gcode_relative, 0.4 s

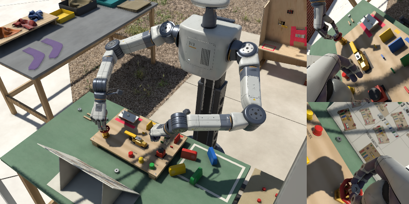R 604 -295 958, 0 0 -100, 88 48 0, 14, tips 14 34 124, 24 62 125, 6 62 125, -10 42 56, -22 41 51. L 551 30 991, 0 -1 -100, 0 100 -1, 41, tips 15 -19 124, 24 -75 126, 7 -74 125, -10 -40 66, -22 -39 60. Base. Camera 1294 532 2013, -61 -44 -65, -57 82 -3

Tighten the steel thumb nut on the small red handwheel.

T1 G91 G1 X1.3 Y1.3 Z1.0 A0.2 B0.1 C-39.2 S0.5
T1 M100 (ring) -0.9 1.7 -0.6
T2 G91 G1 X0.0 Y0.0 Z0.0 A0.0 B0.0 C0.0 S40.8
